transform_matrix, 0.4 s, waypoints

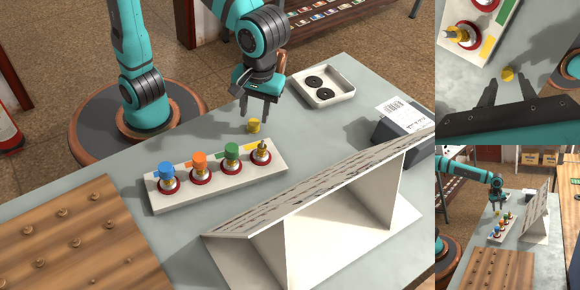R 596 -135 53, 0 0 -100, -99 -16 0, 44. Camera 866 -693 664, -36 54 -76, 83 55 -1
matrix: 0.162 -0.987 -0.003 0.596 -0.987 -0.162 0.002 -0.135 -0.003 0.002 -1.000 0.053; gripper: 0.044

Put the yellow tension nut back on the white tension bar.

matrix: 0.162 -0.987 -0.003 0.597 -0.987 -0.162 0.002 -0.135 -0.003 0.003 -1.000 0.018
